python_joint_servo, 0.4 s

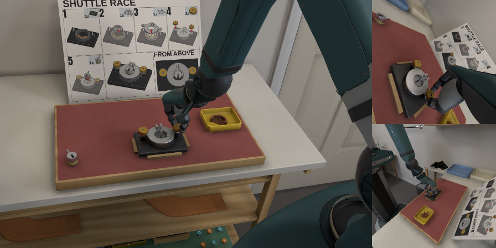R joints 5 46 116 -20 -16, 588 -42 76, 2 -17 -99, 99 13 0, 7, tips 11 31 124, 16 61 125, 6 44 63. Torso joints 716. Base. Camera -46 398 689, 63 -47 -62, -53 -84 9
arm.servo_j([0.089, 0.799, 2.028, -0.352, -0.274])
arm.gripper.move(0.007)
arm.move_thumb(0.011, 0.031, 0.124)
arm.move_index(0.016, 0.061, 0.125)
arm.move_middle(0.006, 0.044, 0.063)
torso.move(0.716)
base.move(0.000, 0.000, 0.000)

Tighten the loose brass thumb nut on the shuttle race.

arm.servo_j([0.105, 0.796, 2.024, -0.326, -0.033])
arm.gripper.move(0.000)
arm.move_thumb(0.023, 0.070, 0.103)
arm.move_index(0.023, 0.023, 0.103)
arm.move_middle(0.006, 0.045, 0.063)
